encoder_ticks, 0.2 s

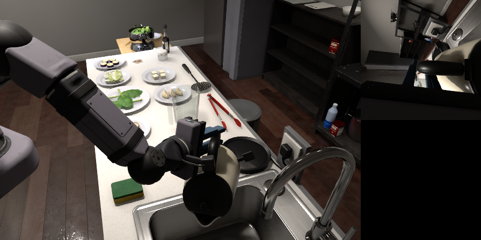R joints 82 45 92 88 62 -47, 375 -512 255, 92 -18 -36, -37 0 -93, 23. Torso joints 960. Camera -159 -691 714, 71 39 -59, 46 -89 -3
2983,2557,3095,3052,2754,1512,23,960

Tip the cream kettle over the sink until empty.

3026,2608,3072,3073,2838,1503,0,960
